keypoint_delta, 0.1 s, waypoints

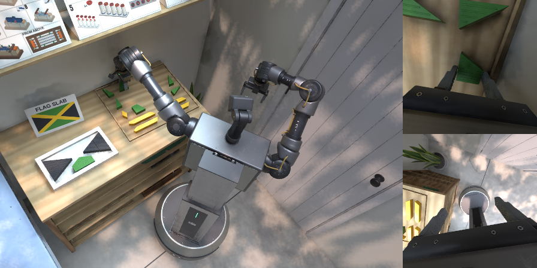R 517 1300 1095, 0 100 0, 93 0 -36, 110. L -223 1537 1276, 0 100 0, -56 0 83, 56. Base. Camera 1574, 15 84 53, 98 -17 0

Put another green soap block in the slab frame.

R499499500 L500500499503500496497501507 B500500500
